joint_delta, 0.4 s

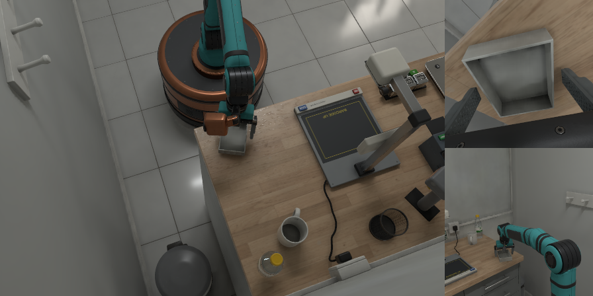R joints 12 0 102 -5 59 15, 708 -158 34, 29 -14 -95, 43 90 0, 110. Camera 1198 -386 1208, -35 14 -92, 33 94 1

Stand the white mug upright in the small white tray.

R484525406489566532500
